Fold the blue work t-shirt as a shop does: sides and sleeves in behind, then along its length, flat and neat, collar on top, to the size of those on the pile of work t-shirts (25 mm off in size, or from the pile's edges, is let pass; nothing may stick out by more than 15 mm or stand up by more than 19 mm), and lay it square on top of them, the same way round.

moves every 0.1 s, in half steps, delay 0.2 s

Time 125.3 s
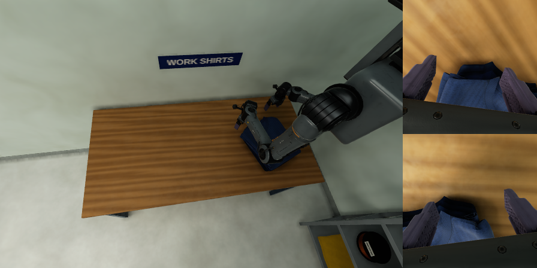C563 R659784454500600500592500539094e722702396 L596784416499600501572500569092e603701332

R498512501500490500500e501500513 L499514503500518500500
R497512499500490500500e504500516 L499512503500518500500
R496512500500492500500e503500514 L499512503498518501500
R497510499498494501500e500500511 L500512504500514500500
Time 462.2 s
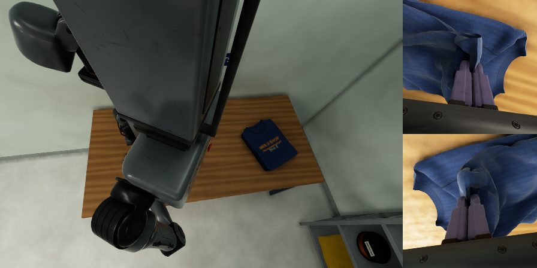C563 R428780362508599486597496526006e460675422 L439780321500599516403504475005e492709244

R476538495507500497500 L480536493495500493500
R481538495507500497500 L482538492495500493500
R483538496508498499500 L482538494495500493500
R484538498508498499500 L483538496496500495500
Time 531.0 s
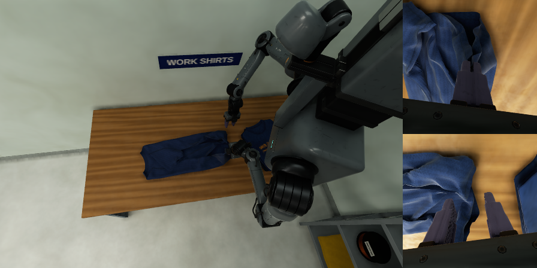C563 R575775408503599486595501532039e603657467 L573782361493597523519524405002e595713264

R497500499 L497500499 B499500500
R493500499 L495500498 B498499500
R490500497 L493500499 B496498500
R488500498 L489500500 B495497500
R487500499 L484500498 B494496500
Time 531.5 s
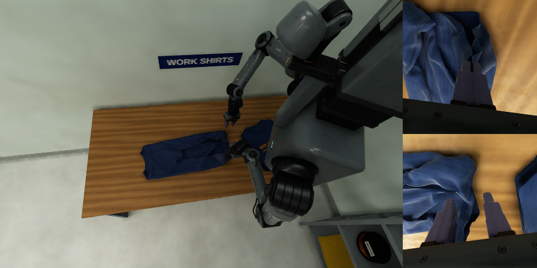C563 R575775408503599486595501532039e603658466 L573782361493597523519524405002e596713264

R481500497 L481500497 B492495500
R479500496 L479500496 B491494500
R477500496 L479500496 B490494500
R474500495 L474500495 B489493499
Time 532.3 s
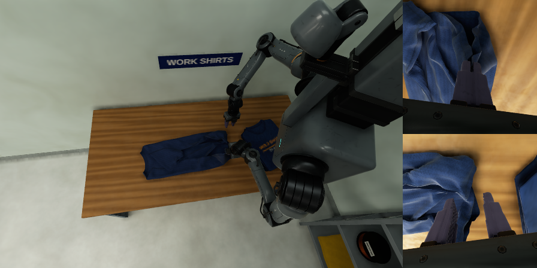C563 R575775408503599486595501532039e606659465 L573782361494597523519524405002e607713266

R467500494 L467500494 B486492500
R469500493 L469500493 B486492500
R470500495 L470498495 B487492499
R468500496 L470498495 B487492499
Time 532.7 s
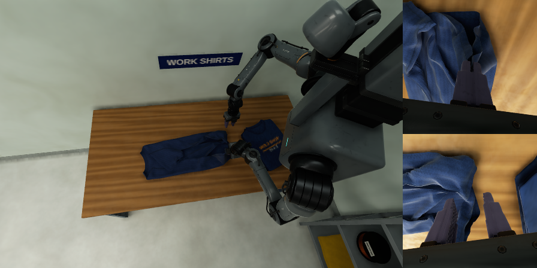C563 R575775408503599486595501532039e608660464 L573782361494597523519524405002e614713269

R470500495 L470500495 B487492500
R472500494 L472500494 B488492500
R474500495 L474500495 B489493500
R475498497e478496489 L475500497 B489494500
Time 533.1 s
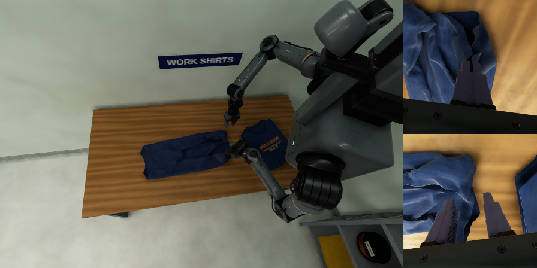C563 R575775408503599486595501532039e610661463 L573781361494597523519524405002e621713272

R479500496500498500500 L479500496 B490495500
R481500495 L481500497 B492495500
R484500498 L483500496 B493495500
R485498500 L486500497 B494496500
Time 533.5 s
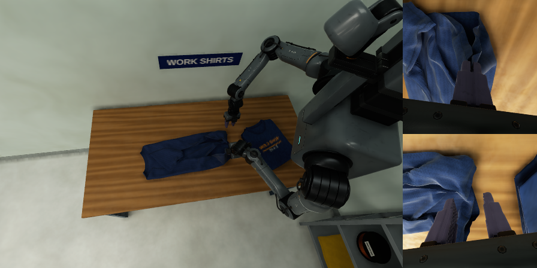C563 R575775408504599486595501533039e611660461 L573781361494597523519524405002e626713274

R493500499 L490500497 B496498500
R494500496 L493500499 B498499500
hold
hold
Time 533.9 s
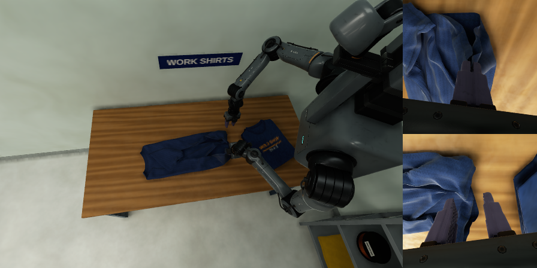C563 R575775408503599486595501533039e612661461 L573781361494597523519524405002e628713276

hold
hold
R500500500
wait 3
Le483502485
Le470504475
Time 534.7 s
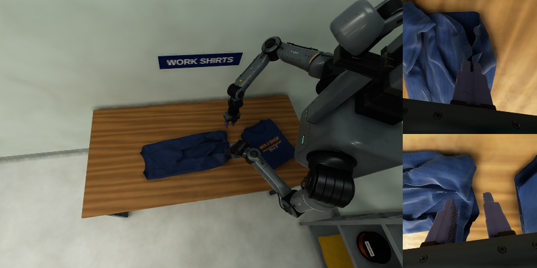C563 R575775408503599486595501533039e612661461 L573781361494597523519524405002e628713276

Le469504478
Le473504481
L503500501e474502485
L512504502499500498500e483500490
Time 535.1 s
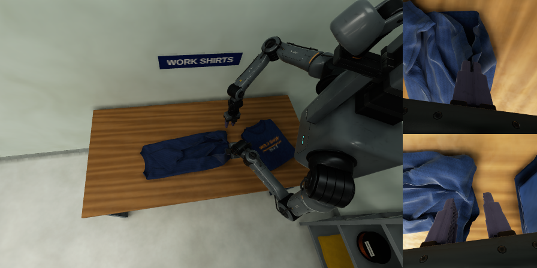C563 R575775408503599486595501533039e612661461 L573781361493597523519524405002e621714270

L520510502497500497500e490500496
L528514504495500498500e491502499
L528516504493500499500e489502500
L529518503493502499500
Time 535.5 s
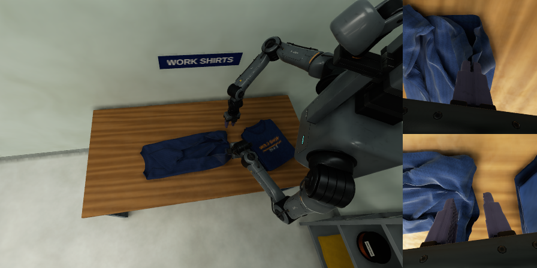C563 R575775408503599486595501533039e612661461 L576783361494598521519522404002e618714269

L528520504493502499500
L528522504492500497500
L525522507492500497500
L521524515493498499500
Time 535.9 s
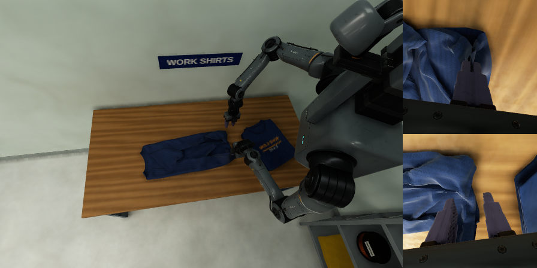C563 R575775408503599486595501533039e612661461 L582787362496599516518516403002e615715271

L519528520491496499500
L517528525490498497500
L511528528492498497500
L506530530494496496500
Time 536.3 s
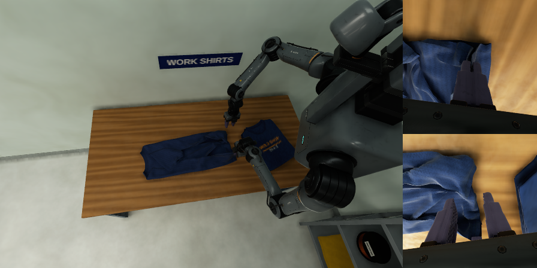C563 R575775408503599486595501533039e612661461 L587793365497600509520510402002e612715278

L503530529495496498500
L501526528496496500500
L500524526496496500500
L499522524495498498500
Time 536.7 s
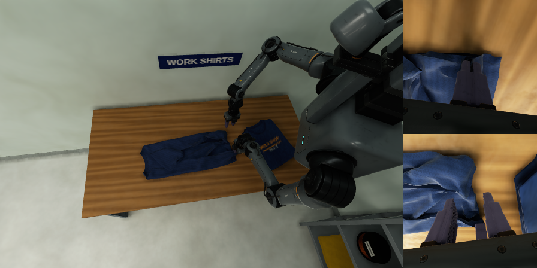C563 R575775408503599486595501533039e612661461 L588800372499600504522504403002e611715288

L496520523495498498500
L496518521
L498516516498498501500
L499508509
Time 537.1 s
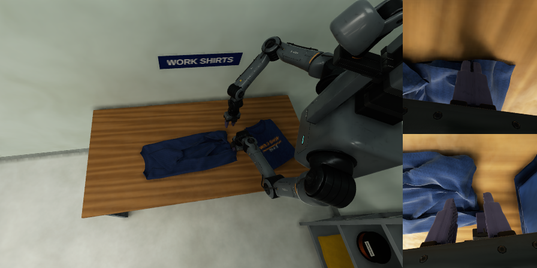C563 R575775408503599486595501533039e612661461 L587805377500600501524501403002e609713298

hold
hold
hold
hold
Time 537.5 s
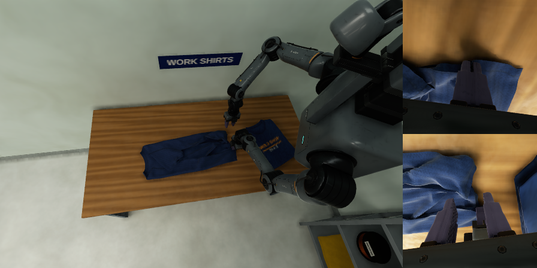C563 R575775408503599486595501533039e612661461 L587806379500600500525500403002e608713300

hold
Le488500496
Le478500494
Le476500495
Le480500498
L505502502
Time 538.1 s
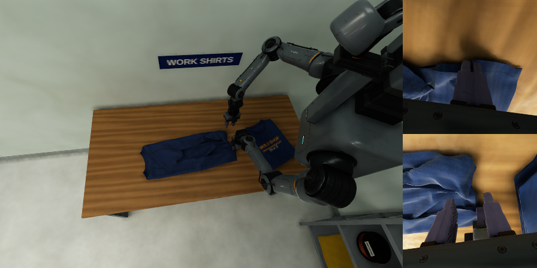C563 R575775408503599486595501533039e612660461 L587806379499600500525500403002e605713298

L509504505
L514504507
L514506507499500498500e495498509
L514506507
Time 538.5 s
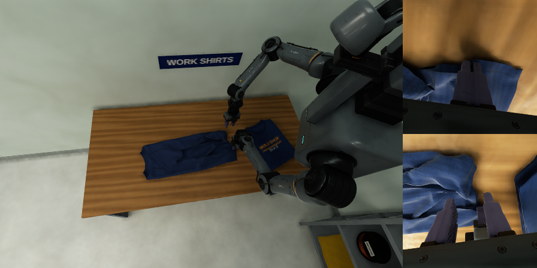C563 R575775408503599486595501533039e612660461 L588807380500600500525500403002e604712299

L512504508
L513504510
L509504507500498500514
L504502505500498500507e492498506
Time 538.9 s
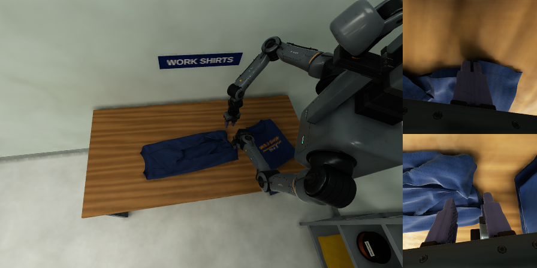C563 R575775408503599486595501533039e612661461 L591808381500600500525500403002e603712302

L503502501500500500516e488498503
L500502500e491498504
R500502500500500500503 L503502501499500498517e493498503
R496508495 Le493498503
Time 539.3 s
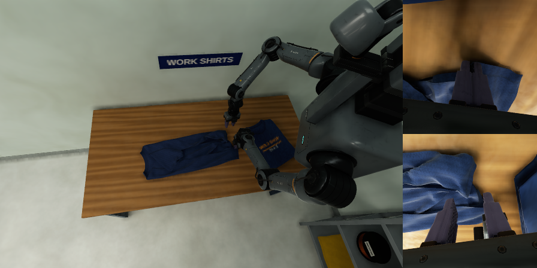C563 R575775408503599486595501533039e612660461 L592808382500600500525500403015e602711303

R490514491500502500507 L499502503500500500500
R487520488
R487526488502504499511 L500498500
R487528488 L501488502504500500500
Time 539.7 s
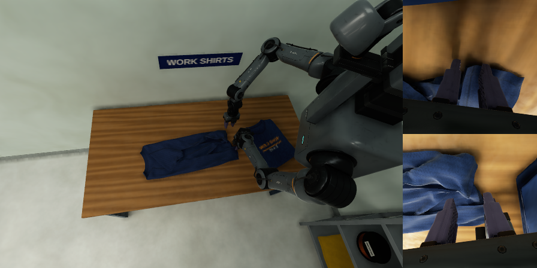C563 R573777406503599486595501532039e610663459 L592809382500600500526499403028e601711304

R486530486500504500503 L502478499507500501500
R487534488500504500500 L502472499507500501500
R487536490503504501500 L500468500510500503505
R489536489503504501500 L500466500512500504500
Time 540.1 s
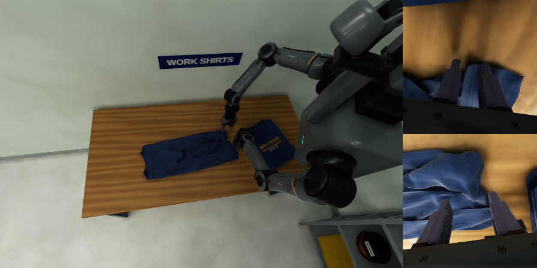C563 R570784404504599487596500529053e607668454 L593805382500600503525503403028e601713299

R493538488 L500468496512500504500
R496540491500504500500 L497470493515500505500
R498538494502504499505 L497470488517500504490e489504446
R500538496 L497472482517500504500
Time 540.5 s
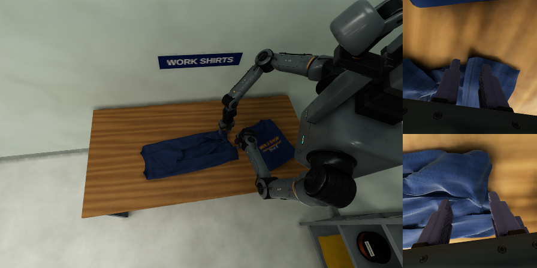C563 R568792401503599488596500527053e605673448 L592798382497599512525513404033e601714289

R498538494 L494474479517500504485
R501536497503500501500 L495478476517500504500
R501532497503500501497 L496482476514500503490
R501528497 L495486476512500502500
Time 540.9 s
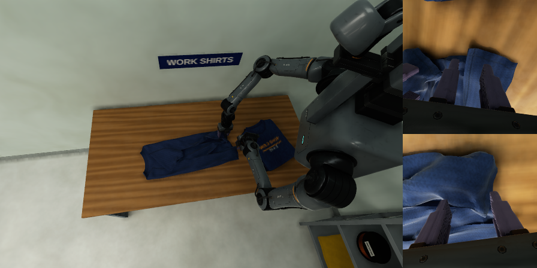C563 R568801400503599489597500525058e604678443 L591792378494597525525526407018e599714276

R500522500 L495490483510500503500
R501512502501500502507 L497494488505500502500
R500504500
L501500502
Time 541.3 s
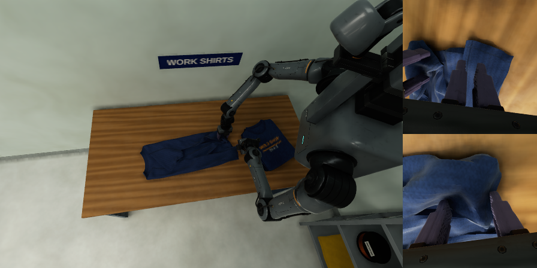C563 R568806400503599490597500525055e604681440 L590789373492594533524534409014e598714268

hold
hold
R500500500500500500490
hold
hold
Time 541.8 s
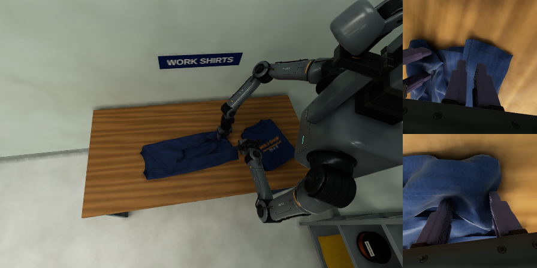C563 R568807400502599490597500525055e604681440 L591789373492594533524534409014e598714268

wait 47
R500500500500500500490
R500500500500500500490
R500500500500500500490
hold
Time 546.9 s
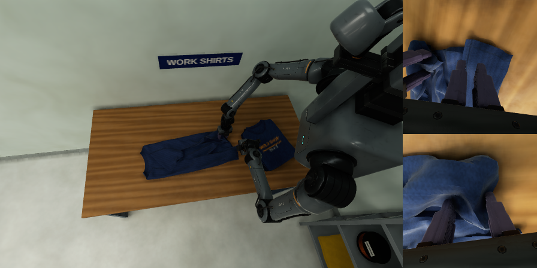C563 R568807400502599490597500525045e604681440 L591789373492594533524534409014e598714268

R500500500500500500497
hold
hold
R500500500500500500508
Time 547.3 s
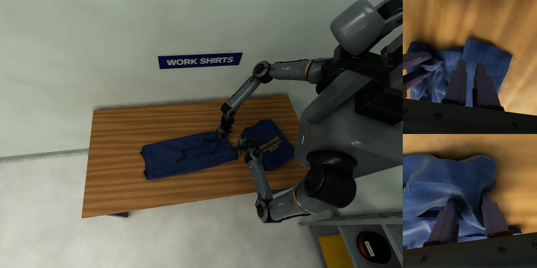C563 R568807400502599490597500525035e604681440 L591789373492594533524534409014e598714268

R500500500500500500490
hold
hold
hold
hold
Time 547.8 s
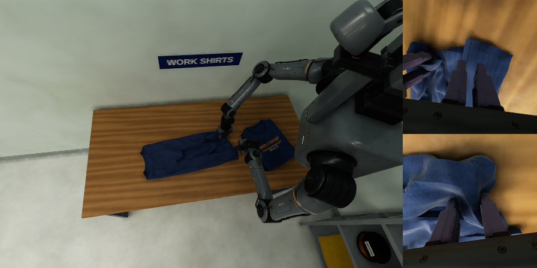C563 R568807400502599490597500525022e604681440 L591789373492594533524534409014e598714268

hold
R500500500500500500490
hold
R500500500500500500497
hold
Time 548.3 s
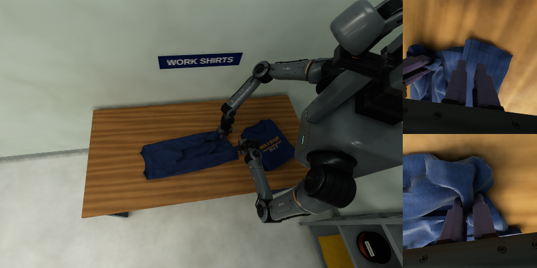C563 R568807400502599490597500525012e604681440 L591789373492594533524534409014e598714268

R500500500500500500495
hold
hold
hold
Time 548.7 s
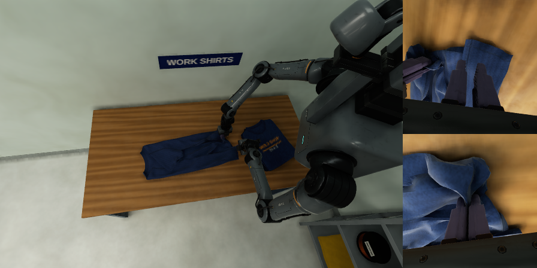C563 R568807400502599490597500525006e604681440 L591789373492594533524534409014e598714268

hold
hold
hold
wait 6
R503494503
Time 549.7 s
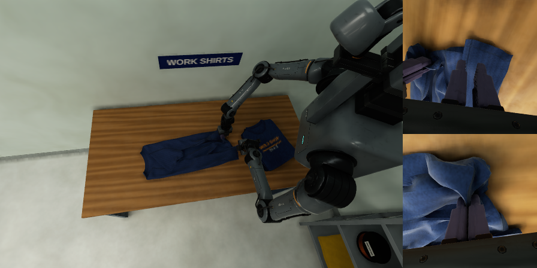C563 R568807400502599490597500525006e604681440 L591789373492594533524534409014e598714268

R504488505497500499500
R506484508
R506484510497500499500e501484517
R508482510497500497500
R509480511497500497500
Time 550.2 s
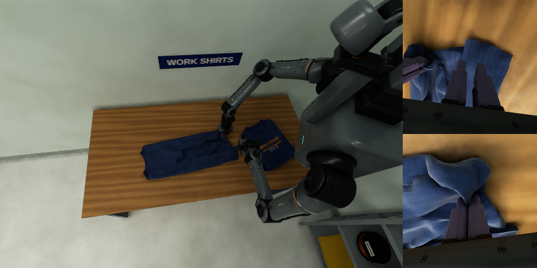C563 R569804401503599489597500525006e605679443 L591789373492594533524534409014e598714268

R509480511497500499500
R509480511496500500500
R507480512
R506480510497500497500
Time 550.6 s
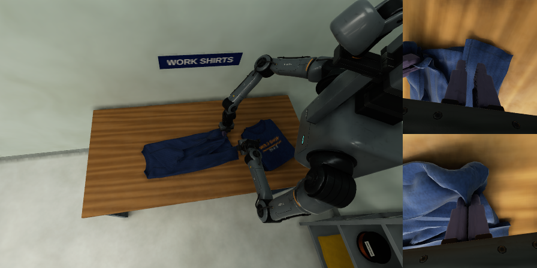C563 R571800404504599486597500525006e607675448 L591789373492594533524534409014e598714268

R507484508497500497500
R505488507
hold
R500498500
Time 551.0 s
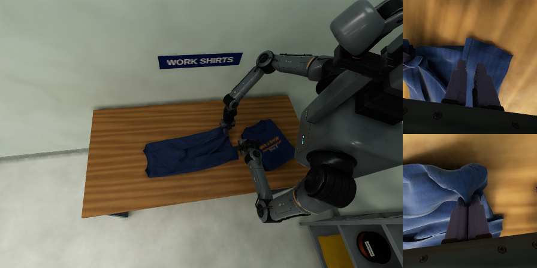C563 R573796406505599484597499525006e608673451 L591789373492594533524534409014e598714268

hold
hold
hold
hold
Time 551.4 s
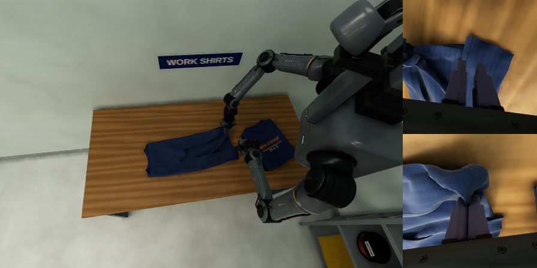C563 R573795406505599484597499525006e608673451 L591789373492594533524534409014e598714268

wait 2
L488502507503500501497
L476502516503500501490
L468504522503500501500
L467508524504500500500
L464512523505500502500e483500522
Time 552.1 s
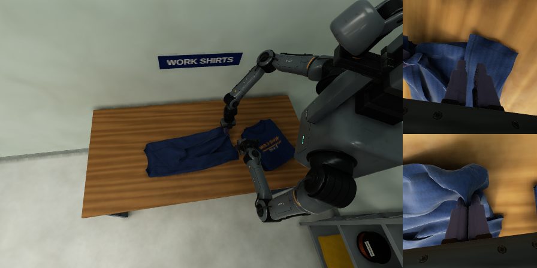C563 R573795406505599484597499525006e608673451 L587789375491594534524535409014e597714270

L465516525505500502500e481500523
L467522524505500502500e486500525
L470524523505500502500e488498524
L475526519505500502500
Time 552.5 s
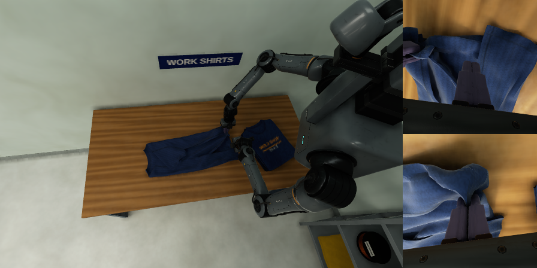C563 R573795406505599484597499525006e608673452 L579793381490592537523539411000e594714276

L479530517504500500500
L485534515
L488536513
L490540508
